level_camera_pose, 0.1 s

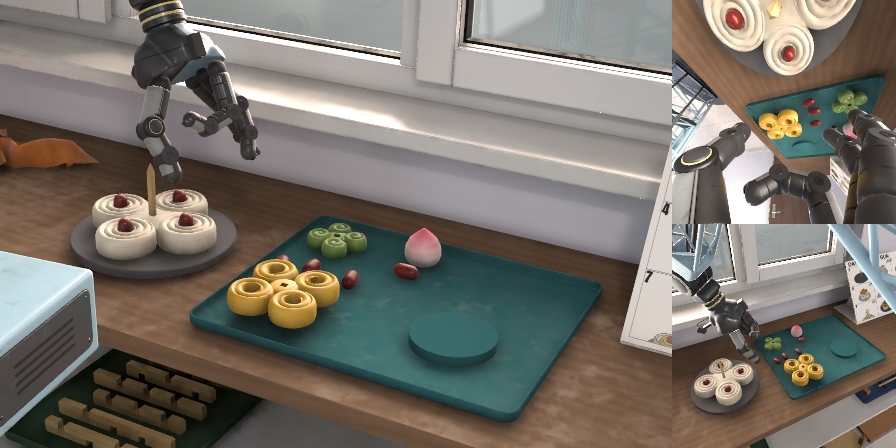R -160 547 1382, 32 88 -35, 75 0 67, 100, tips 0 -58 179, 30 92 177, 0 65 179, -30 -25 119. Camera 716, 1 42 91, 100 -2 0
R460637596532588465575500567100t500500500i500500500m500500500r500500500

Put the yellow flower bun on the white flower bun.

R463637593527590466578500563102t500498500m500501500
